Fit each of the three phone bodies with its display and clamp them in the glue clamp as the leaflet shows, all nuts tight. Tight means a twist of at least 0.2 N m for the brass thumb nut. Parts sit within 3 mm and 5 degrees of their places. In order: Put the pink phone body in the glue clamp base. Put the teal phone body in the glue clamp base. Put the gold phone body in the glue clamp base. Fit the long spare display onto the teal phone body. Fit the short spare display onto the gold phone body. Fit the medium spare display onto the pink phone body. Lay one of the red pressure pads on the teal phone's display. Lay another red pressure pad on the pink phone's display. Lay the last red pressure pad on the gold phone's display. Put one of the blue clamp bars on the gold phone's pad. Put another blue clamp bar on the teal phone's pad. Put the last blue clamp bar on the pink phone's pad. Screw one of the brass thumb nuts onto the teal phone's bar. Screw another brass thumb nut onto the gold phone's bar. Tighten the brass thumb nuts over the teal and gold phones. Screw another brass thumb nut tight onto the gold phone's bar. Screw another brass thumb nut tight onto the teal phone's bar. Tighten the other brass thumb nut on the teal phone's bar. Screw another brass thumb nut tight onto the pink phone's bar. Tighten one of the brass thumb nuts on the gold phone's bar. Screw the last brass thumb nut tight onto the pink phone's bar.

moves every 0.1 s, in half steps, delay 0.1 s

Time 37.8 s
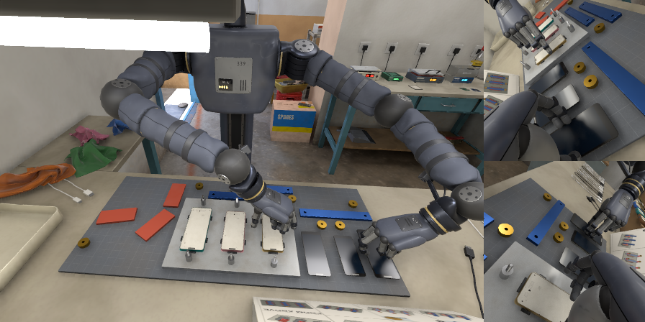C537 R523619342500600500600500492065t515494624i518602625m505548595r490540566l479539560e432551377 L587624330499600500600501495040t515480624i523427625m506424625r490457556l478458551e610565401

Ri498503499m501497490
Rm500499494
Rm500500495
R496500500t500504501i500490502
R478496500500504500500t500511501i500488502
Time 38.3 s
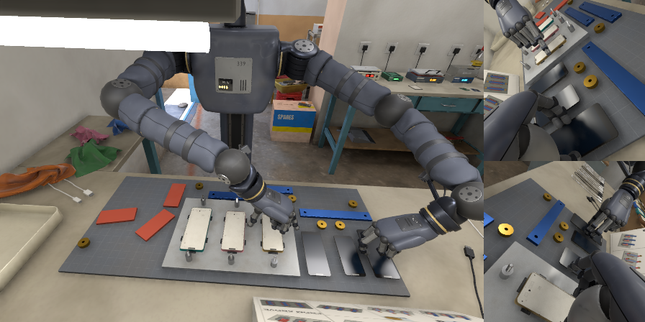C537 R523619342500600500600500492071t515488623i515605624m506543575r490540566l479539560e432551377 L587624330499600500600501495040t515480624i523427625m506424625r490457556l478458551e610565401

R456492503500510500500t500513501i500488501
R427494506500514500500t500511498i500488492e426472512
R404496510500518500500t500510493i500489488e410470519
R389500510500520500500t500511486i500496492e402472528
R384502512502520501500t500503494i500497492e399478536
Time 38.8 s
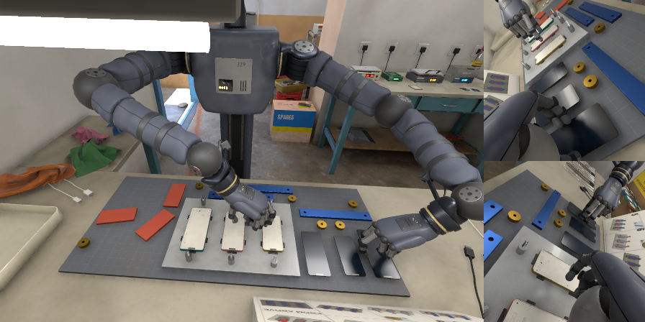C537 R506617343500600499598500481040t515507620i515583616m506543574r490540566l479539560e417546379 L587624330499600500600501495040t515480624i523427625m506424625r490457556l478458551e610565401

R384504512502520501500t500503493e404482543
R387506511500520500500t500503498i500497499r500500499e411488548
R388506509500522500500t500507496i500495500m500500498r500500497l500500498e417488552
R389510510502522501500t500501498i500500499m500501500r500501500l501500500e421494557
R388514509502520501500m500500501r500500501e425498562
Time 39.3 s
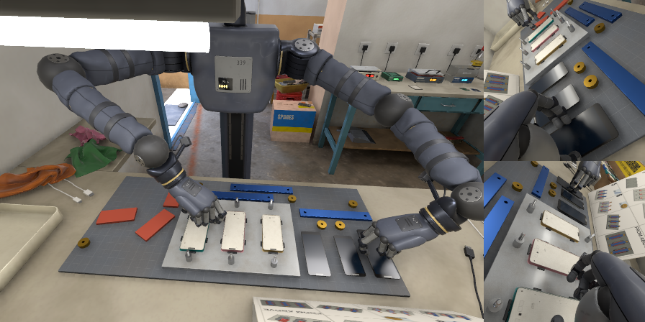C537 R475619346500600499592500462030t515515611i515578612m506543573r490540564l478539559e392541391 L587624330499600500600501495040t515481624i523427625m506425625r490457556l478458551e610564401

R389518508502520501500l500500501e432502563
R392522510500520500500e438508565
R401526511500518500500e447510561
R426530508502512501500e467512541
R457528504502508501500
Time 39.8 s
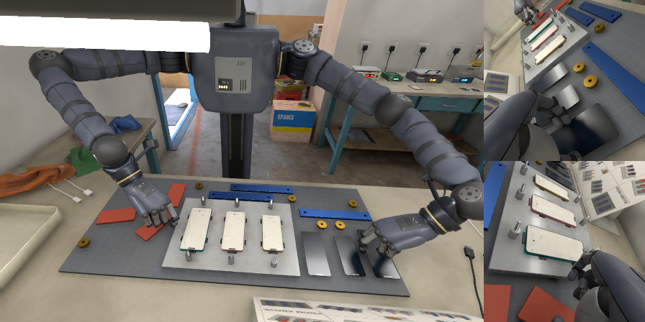C537 R447624348500600499584499446033t515514610i515580610m506543574r490540566l478539560e374543408 L587624330500600500600500495040t515481624i523427625m506425625r490457556l478458551e610565401

R481518500
hold
hold
hold
R502510501
R502520501
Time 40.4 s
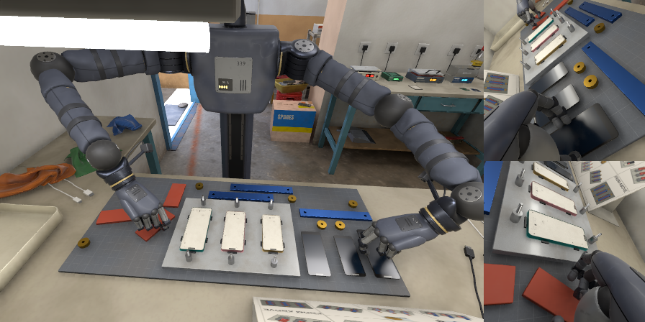C537 R443627348500600500583500444033t515514610i515580610m506543574r490540566l478539560e372544411 L587624330499600500600501495040t515481624i523427625m506425625r490457556l478458551e610565401

R501520498
R501514498
hold
hold
R500508500t501505497i501495497
hold
